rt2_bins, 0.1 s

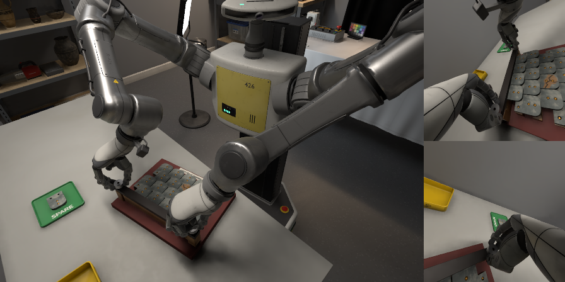R 602 -83 83, -1 -1 -100, 75 -66 0, 17, tips 16 34 134, 26 68 135, 7 66 135, -11 47 60. L 576 169 83, -2 2 -100, -75 66 2, 17, tips 16 -34 134, 25 -66 135, 7 -68 136, -11 -47 60. Base. Camera 772 408 589, -58 -50 -64, -63 78 -4

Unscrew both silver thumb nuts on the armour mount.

0 128 129 128 128 128 151 249 128 128 128 128 128 128 128 128 128 128 128 128 128 129 128 129 127 153 249 128 128 128 128 128 128 128 128 128 128 128 128 128 128 128
